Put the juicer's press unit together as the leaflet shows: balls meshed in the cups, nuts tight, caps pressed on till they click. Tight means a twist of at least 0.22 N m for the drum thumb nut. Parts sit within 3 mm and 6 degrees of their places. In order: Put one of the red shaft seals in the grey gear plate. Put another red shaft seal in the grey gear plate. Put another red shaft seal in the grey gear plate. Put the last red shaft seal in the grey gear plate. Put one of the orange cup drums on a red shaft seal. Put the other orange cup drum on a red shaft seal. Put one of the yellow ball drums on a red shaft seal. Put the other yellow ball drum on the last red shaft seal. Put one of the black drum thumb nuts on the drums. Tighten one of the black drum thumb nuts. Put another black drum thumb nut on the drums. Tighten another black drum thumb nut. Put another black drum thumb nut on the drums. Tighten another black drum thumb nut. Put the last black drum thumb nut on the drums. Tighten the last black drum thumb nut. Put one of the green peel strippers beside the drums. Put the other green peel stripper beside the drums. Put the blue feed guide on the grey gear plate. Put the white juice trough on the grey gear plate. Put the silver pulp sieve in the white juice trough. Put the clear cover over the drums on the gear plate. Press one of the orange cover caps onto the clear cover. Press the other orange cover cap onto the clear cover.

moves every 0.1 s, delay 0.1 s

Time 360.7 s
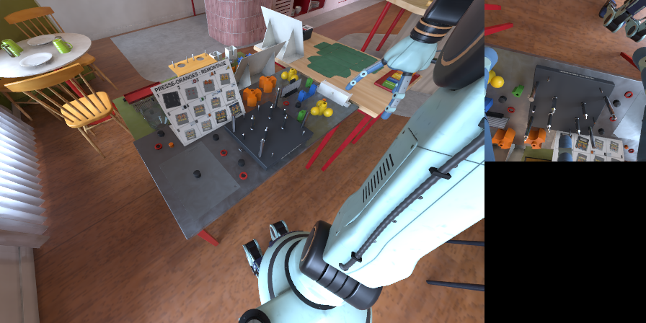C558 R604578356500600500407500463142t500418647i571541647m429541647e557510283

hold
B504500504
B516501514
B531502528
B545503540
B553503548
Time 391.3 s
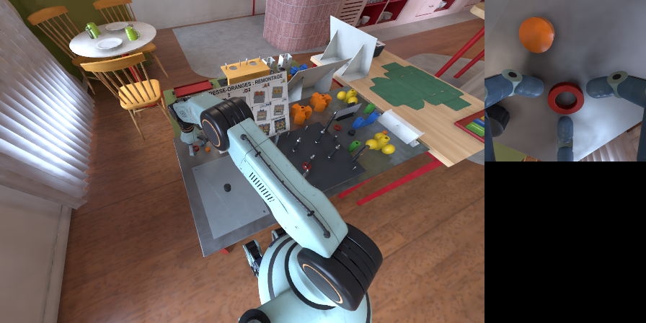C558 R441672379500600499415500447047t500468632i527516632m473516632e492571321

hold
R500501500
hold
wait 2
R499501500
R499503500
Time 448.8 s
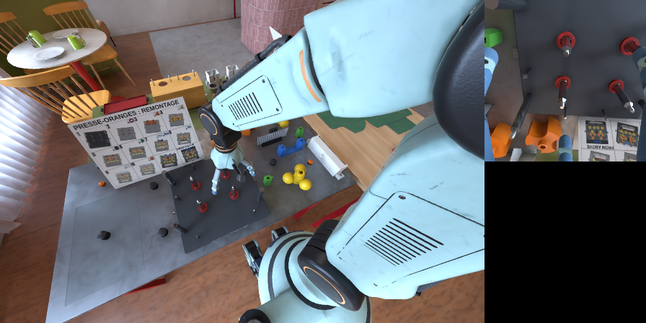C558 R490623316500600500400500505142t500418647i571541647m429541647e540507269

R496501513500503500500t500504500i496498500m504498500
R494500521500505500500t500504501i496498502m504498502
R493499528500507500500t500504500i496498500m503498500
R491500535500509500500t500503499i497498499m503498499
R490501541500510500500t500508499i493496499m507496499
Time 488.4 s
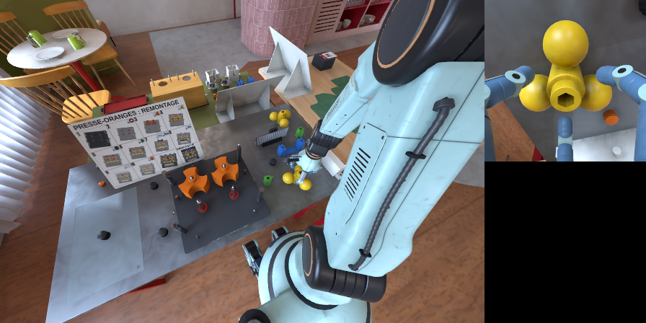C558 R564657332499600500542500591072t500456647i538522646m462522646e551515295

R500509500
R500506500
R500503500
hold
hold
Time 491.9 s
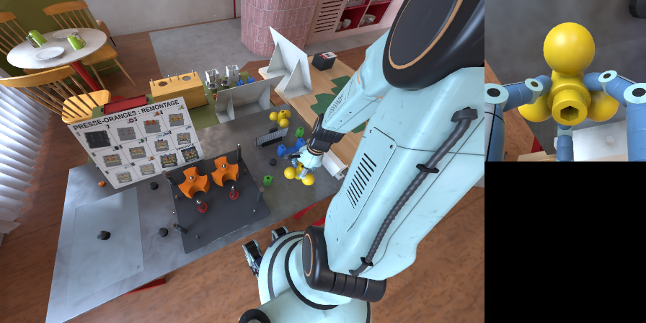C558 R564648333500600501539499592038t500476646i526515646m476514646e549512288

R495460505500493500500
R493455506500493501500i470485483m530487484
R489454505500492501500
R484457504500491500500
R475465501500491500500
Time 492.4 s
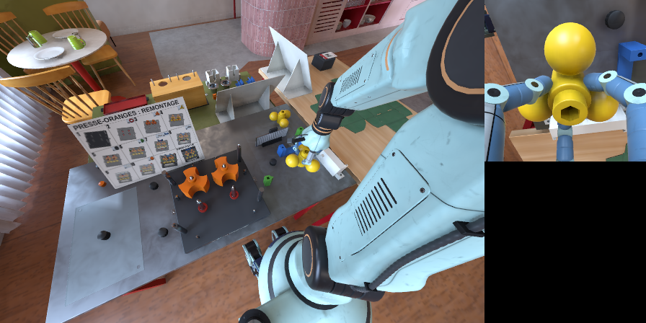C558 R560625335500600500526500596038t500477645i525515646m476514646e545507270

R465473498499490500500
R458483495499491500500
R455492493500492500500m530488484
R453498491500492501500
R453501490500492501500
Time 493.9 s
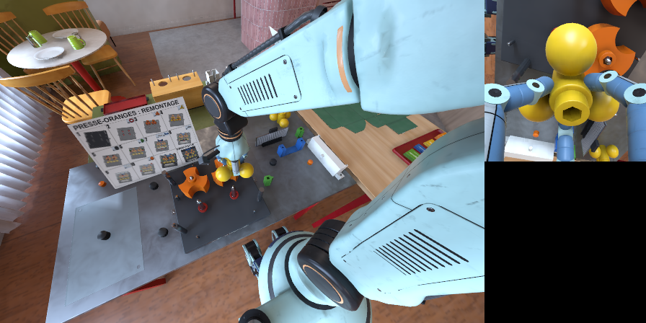C558 R492614317501600500481500598037t500478645i526516646m476514646e544506265

R461501474499493501500
R461502475499493501500
R463502477499493501500t500517492i468486483m532490484
R467504479499494501500
R474511484499495501500
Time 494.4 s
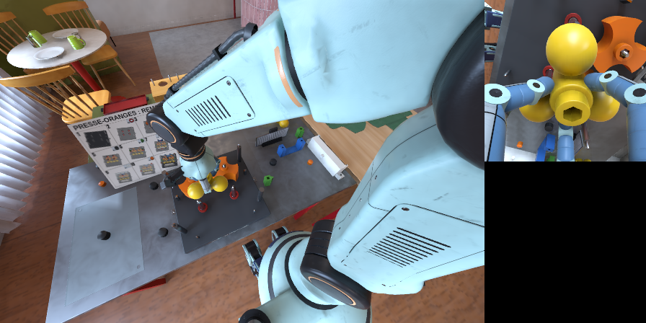C558 R471614304501600500467500594037t500478645i526516646m476515646e537507269

R482518489t500516492i469487483m532489483
R490520494500498501500
R496518497
R500514499
R500510500
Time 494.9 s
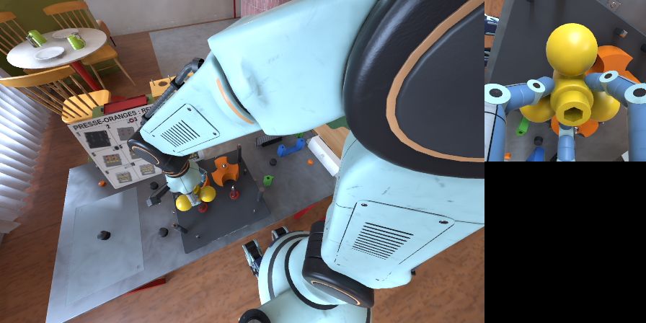C558 R462623299501600500462500592037t500479645i526516646m477515646e528509272

R500505501t500515493i468486482
hold
hold
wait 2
R500499499t500512495i470489485m529492486
R500499498t500511495i471490486m528493487
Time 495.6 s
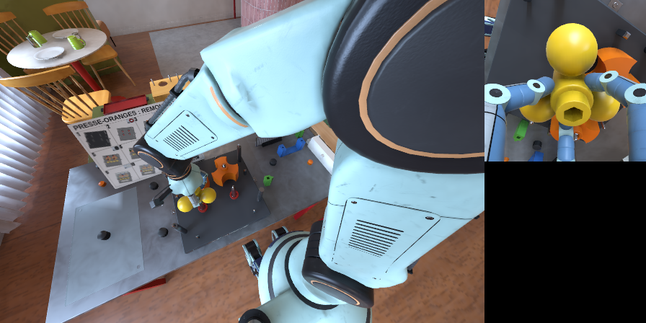C558 R462626299500600500462500592037t500479645i526516646m477515646e526510273

R501500497501499501500t500510496i472491487m527494488
R501501496502499501500t500509496i473491487
R500501496502499501500i473491488m526494489
R500501496502499500500i473492488m525494489
R500501496i474492488
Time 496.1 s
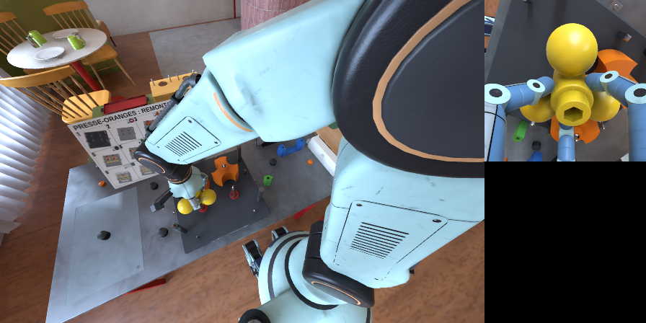C558 R462626297499600502461498592038t500478645i526517646m476515646e527510272

R500502498t501508497
R501503500m524494490
R501503500i474493489
R500503500
R500503500
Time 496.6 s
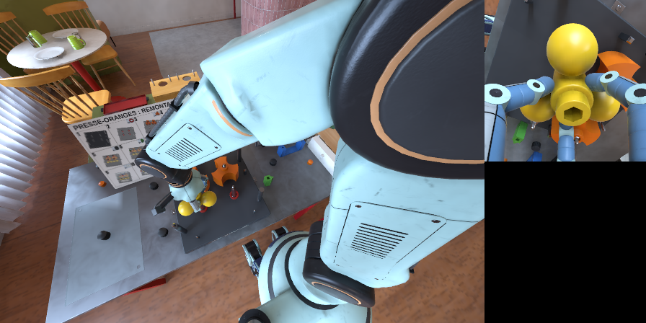C558 R463628296499600503460497592038t500478645i526517646m476515646e526510272

R500503500t501507497
R500502500t501507497
R500502500t501507497
R500503500t501507497
R500503500t501507497
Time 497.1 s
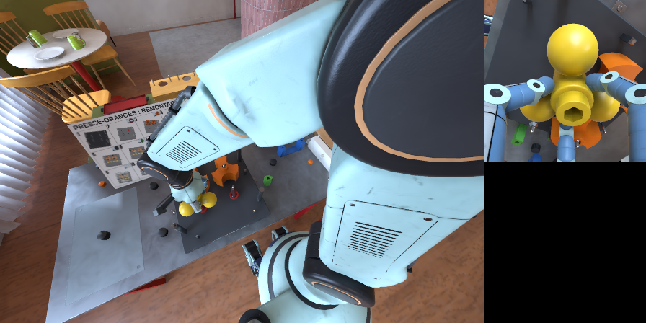C558 R463630296499600503460497592038t500478645i526517646m476515646e525510273

R500503500t501507497
R500503500t501507497
R500503500t501507497
R500503500t501507497
R500503499t501507497
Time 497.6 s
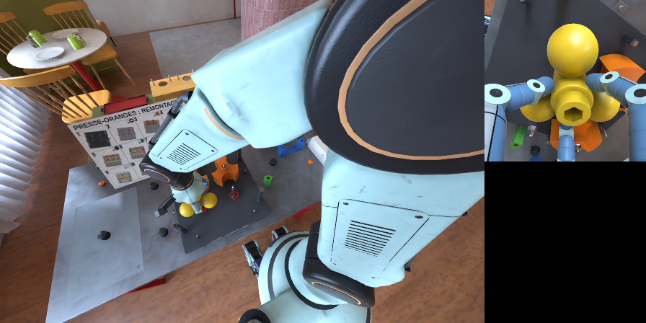C558 R462632296499600503460497592038t500478645i526517646m476515646e524511273

R500503500t501507497m525494489
R501502500t501507497m524494489
R501503500t501507497
R501504500t501507497
R500505500t501507497m525494489
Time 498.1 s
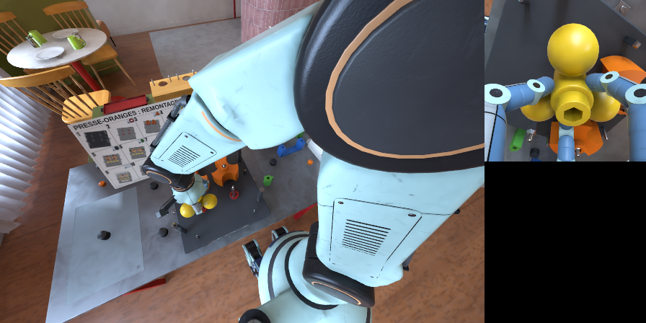C558 R462634296499600503460497592038t500479645i526517646m476515646e522511274

R500505500m525493489
R501505500t501507497m525494489
R501505500t501506497
R500505500t501506498
R500505500t501506498m525493489
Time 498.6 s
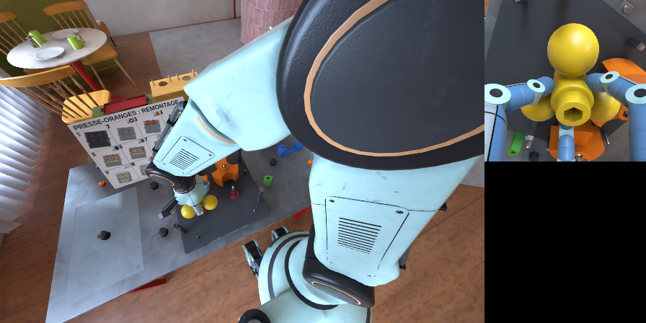C558 R462637296499600503460497592038t500479645i526517646m476516646e520512275

R501505500t501506498
R501505500t501507497
R501505500t501507497
R501505500t501507497
R501505500t501506497
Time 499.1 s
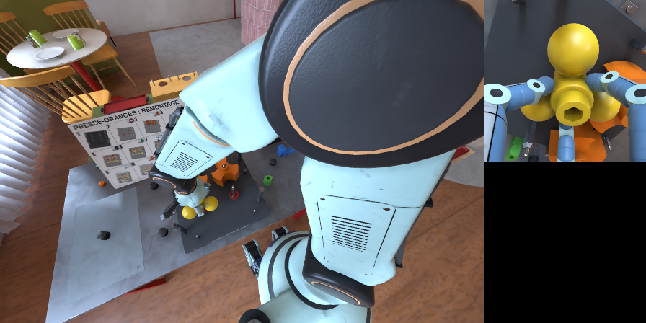C558 R462640296499600503460497592038t500479645i526517646m476515646e518513276

R501505500t501506497m525493488
R501505500t501506497
R501505500t501506498
R501505500t501506498m524494490
R501505500t501506498
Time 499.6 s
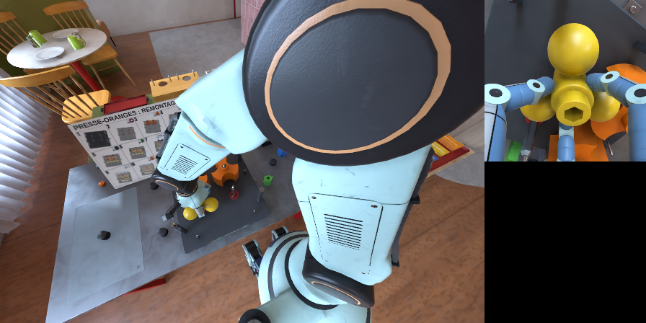C558 R462643296499600503460497592038t500479645i526517646m477515646e516514277

R501505500t501506497m524494489
R501505500t501506498m525493489
R501505500t501506498i473493488
R500505500t501506498
R500505500t501506498
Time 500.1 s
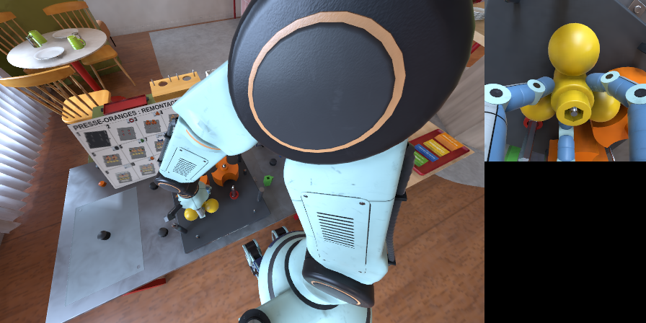C558 R462646296499600503460497592038t500479645i526518646m477515646e514515278

R501503500t501506497m524494489
R501502500t501505498
Rt501505498m525494489
R501501500t501505498i474492488
R501501500t501505498
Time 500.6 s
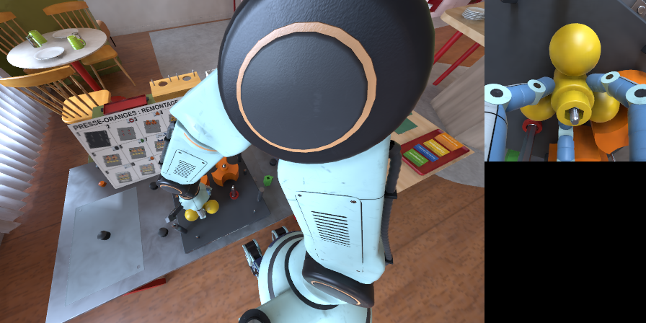C558 R462649296499600503460497592037t500479645i526518646m476515646e513516278

R501501500t501505498
R501501500t501505498
R501501500t501505498
R501502500t501505498
Rt501505498
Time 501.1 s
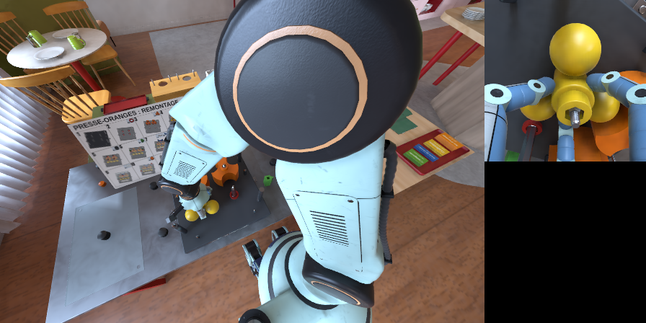C558 R462650296499600503460497592037t500479645i526518646m477515646e512517279

R501503500t501505498
Rt501504498
R500499500500500500500t501504498m524495490
Rt501504498
Rt501504499
Rt501505499
Rt501505499
Rt501505498
R501500500t501503498i480492492m518496493
Rt500501499i493498498m506499498
Rt500499500i501501500m499500500
Rt500497500i502502500m497502500
Rt500495500i503502500m496503500
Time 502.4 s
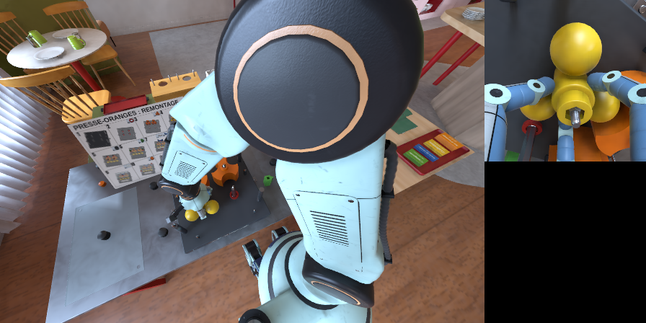C558 R463649296499600503460496592039t500479645i528519646m476515646e512517279

Rt500480501i513507500m486508500
Ri516507500m489506500
Rt500486501i509503500m492504500
Ri500498500
Ri495496500
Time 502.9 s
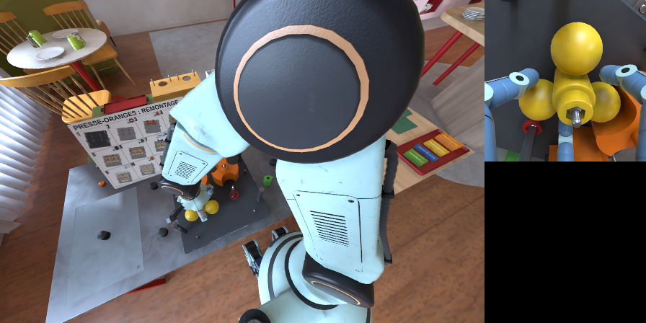C558 R463649296499600503460496592072t500459646i542525646m464521646e512517279

Rt500499500
hold
hold
R500494500
R499486501
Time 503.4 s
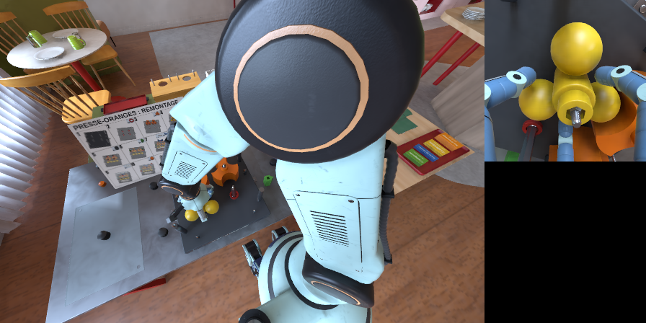C558 R463649296499600503460497592069t500457646i537521646m463522646e512517279

R499476502499500500500
R499470503499499499500
R500463506499497499500
R502458511498495499500
R508461518498494499500
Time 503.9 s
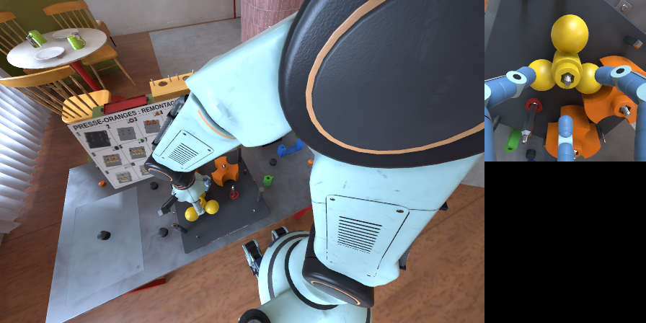C558 R462633298499600502457498590069t500457646i537521646m463522646e521512275

R513468524499493500500
R520480530499493500500
R525494534499494499500
R528501537500494499500
R528502538501494499500
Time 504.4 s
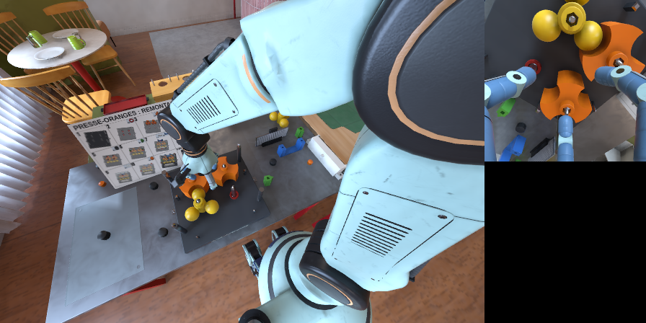C558 R473622314499600499446501584069t500457646i537521646m463522646e531509273

R530502538501494499500
R532503538501494499500
R531502536501495500500
R530501535501495500500
R530501536501494499500
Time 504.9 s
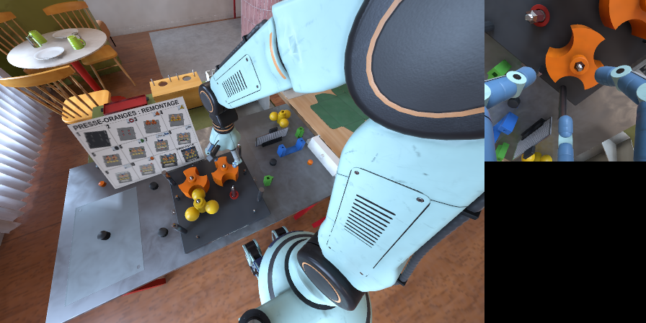C558 R489622334499600499437500578069t500457646i537521646m463522646e534510277

R530502537501494499500
R530502538501494499500
R529502536500494499500
R529502536500494499500
R528503536501495499500
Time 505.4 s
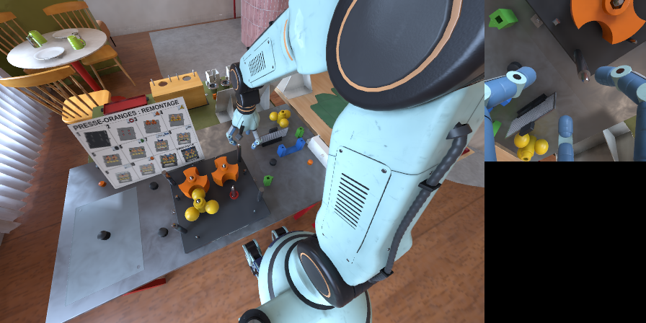C558 R506623353500600499429501570069t500457646i537521646m463522646e534512286

R528503536501495500500
R528503535501494500500
R528503536501494499500
R528503536501494499500
R528503535501495500500
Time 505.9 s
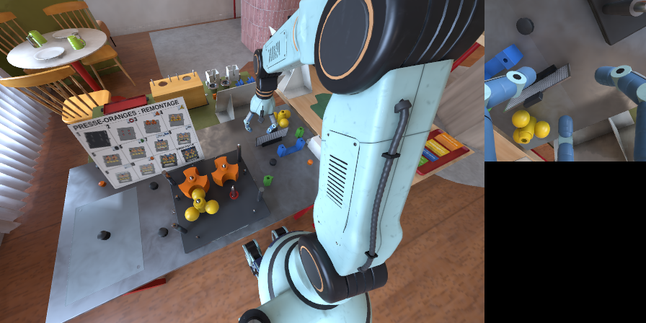C558 R522624373500600499421500562069t500457646i537521646m463522646e536518298

R529503535501495500500
R529503535500494499500
R529504535500494499500
R529503535501494500500
R529503536501494500500
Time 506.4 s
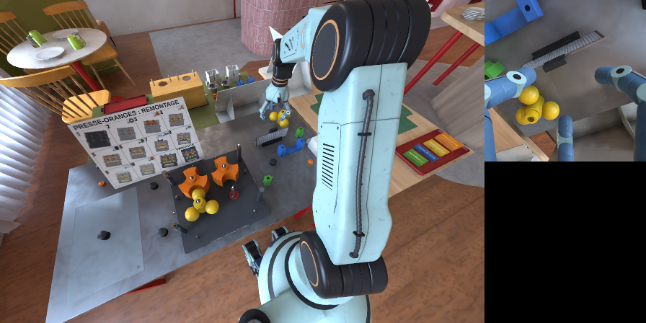C558 R538626392500600499415500553069t500457646i537521646m463522646e541527312

R529503536501495500500
R528505537501495500500
R525510536501494499500
R523516535501493499500
R518523533501493500500
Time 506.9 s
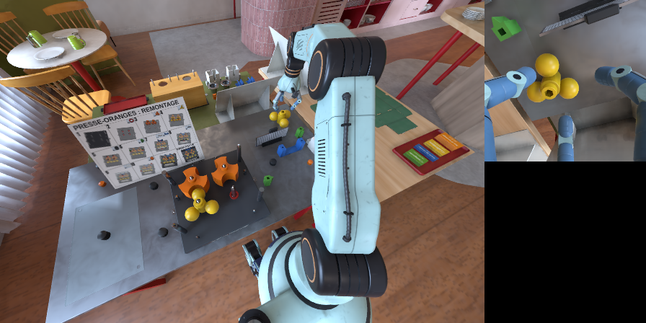C558 R553629412500600499410500543069t500457646i537521646m463522646e548543327

R514529530501494500500
R508531524501495500500
R503529519501495500500
R501522513
R500516509500498500500
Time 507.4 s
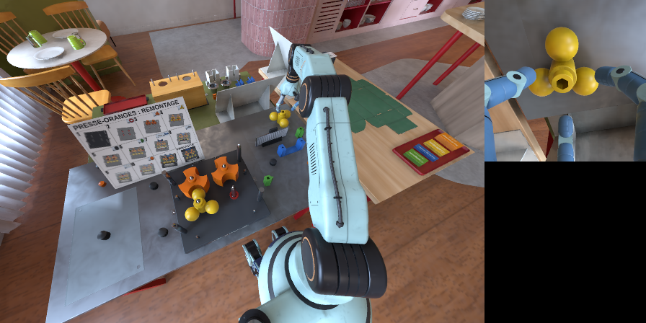C558 R559644425500600500406500533069t500457646i537521646m463522646e553567339

R500508505
hold
hold
hold
R500502501
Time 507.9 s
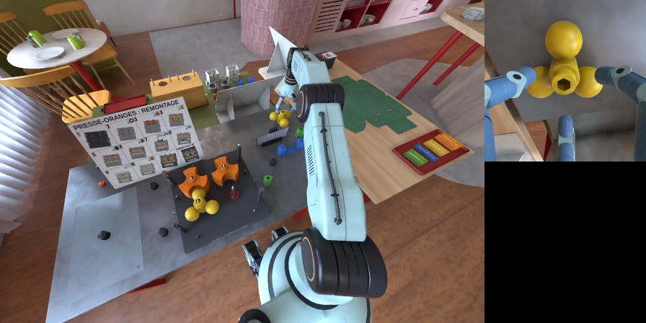C558 R559647427500600499405500532069t500457646i537521646m463522646e553573342

R500504501
R501507501t500505499i493496499m506496499
R501509501t500503500i497498500m502498500
R501512501t500505499i494497499m506496499
R500514501501499499500t500502501i499500501m501499501
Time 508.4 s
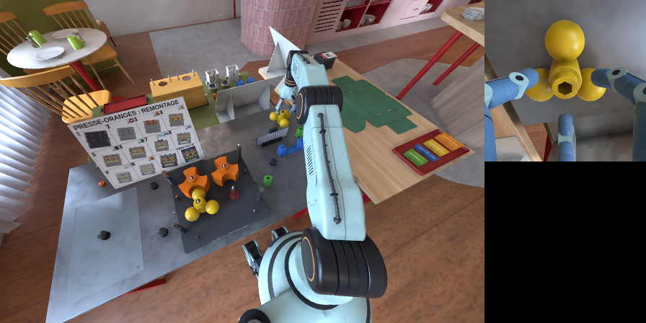C558 R559651428500600499405500532062t500461646i533519646m466519646e553575342

R500514500t500504499i494497499m506497499
R500513500t500501501i500500501m500500501
R501513500t500504499i494496499m506497499
R500510501t500499501i501500501m499501501
R500507500t500500501
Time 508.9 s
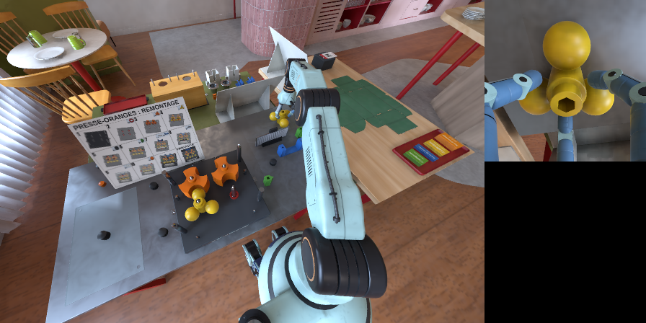C558 R559658428501600500405501531052t500465646i529517646m471517646e553578343

R500505499t500499501i503502501
hold
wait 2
Rt500505500i495497500m508495500
hold
Rt500505500m504497500
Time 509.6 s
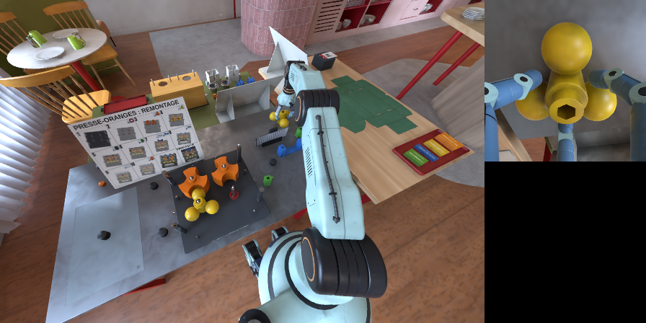C558 R559660428501600500405500531054t500465647i531518647m470517647e553578343

Rt500505500i495497500m499500500
Rt500501500i499499500m501499500
Rt500507497i490494496m511494496
Rt500517492i477487488m524486488
Rt500527487i466481479m534481479
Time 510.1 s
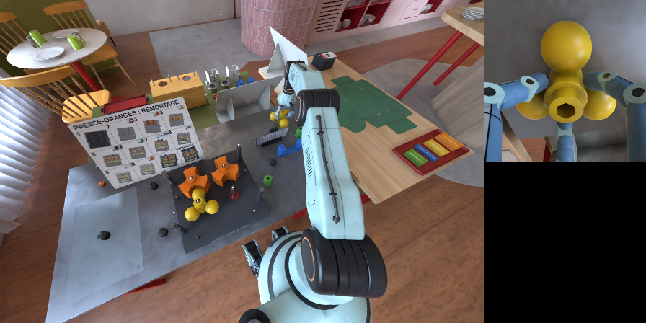C558 R559660428501600500405500531042t500471646i526514647m475514646e553578343

Rt500527487i465481478m534481478
hold
Rt500525488i466480478m534483479
hold
Rm535484479
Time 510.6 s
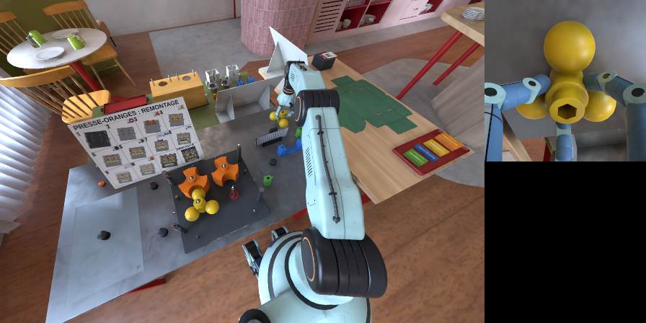C558 R559660428501600500405500531038t500474645i525514646m476512646e553579343

hold
hold
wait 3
R500498500i465481478m535485479
hold
R500499500
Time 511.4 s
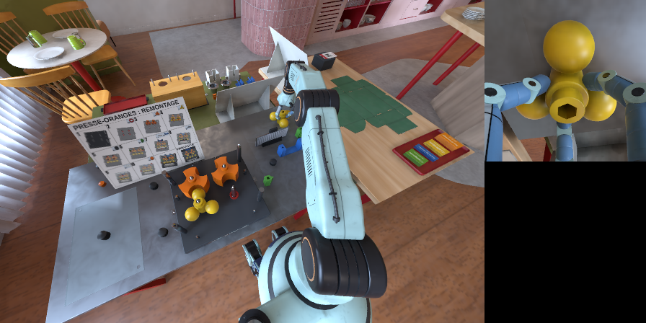C558 R559660428501600500405500531038t500474645i526514646m476512646e553578343

hold
Rt500522490i468482481m533486481
Rt500519491i471484484m530489484
Rt500516493i474486487m527490487
Rt500515494i476487488m525491488
Rt500514495i477488489m524492489
Rt500513495m523492490
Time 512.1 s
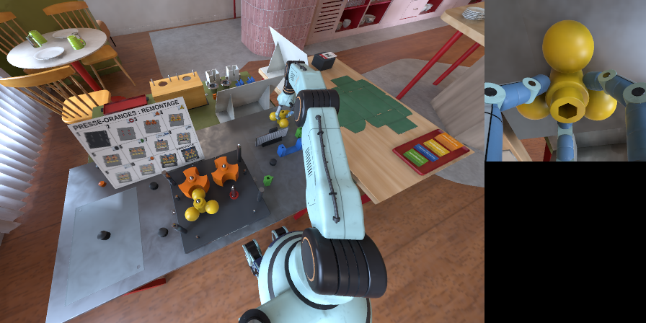C558 R559660428501600500405500531039t500474645i526514646m477513646e553579343

Ri478489490m522492490
R500498500t500512495m520493491
R500495500i479490491
R500491500t500511496m519493492
R500485499
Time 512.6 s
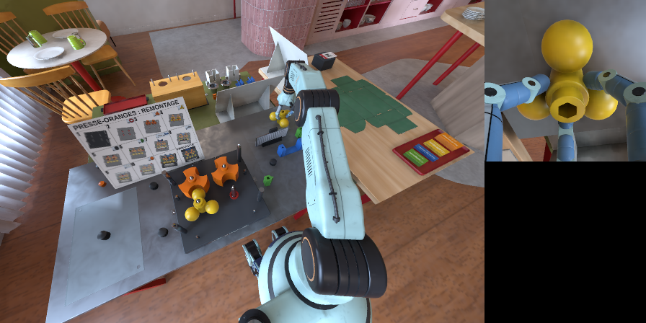C558 R559659428501600500405500531040t500473646i527514646m477514646e553578343

R500479499500501500500i479491491
R500474498500502500500
R500471496500504500500
R501466494500505500500
R500464492500506500500
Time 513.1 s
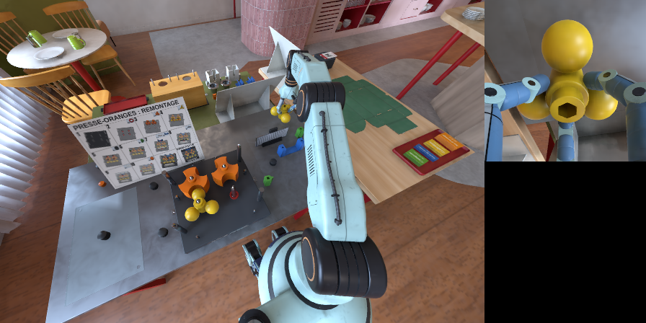C558 R559647427501600501406500534040t500473646i527514646m477514646e553571341

R498461487500506500500
R496460481499507500500
R494460477499507500500
R493463474500507500500
R490468469500507500500
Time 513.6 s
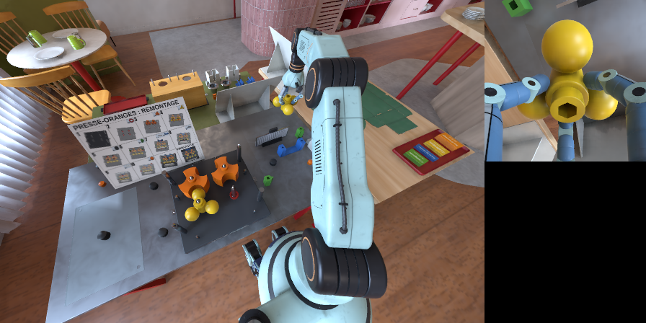C558 R558627419501600500411500545040t500473646i527514646m477514646e551552333

R485473465499508501500
R481480463499508501500t501510496i480492491m518493492
R479486463499507500500
R478492462499507500500
R476496461499507500500t501511496i477490490m519492492
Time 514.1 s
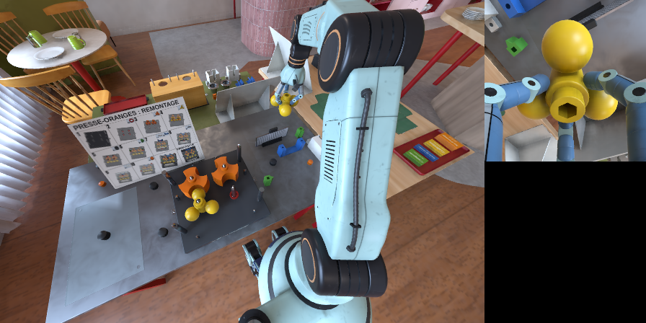C558 R549614400500600501418500558040t500473646i527514646m477514646e546530316

R477498462499507500500t501512496i476490490m520491491
R476499463499507500500
R477499463499507500500
R478498462500507500500t501511496i479491491m520492491
R476498461500507500500t501510496m519493492
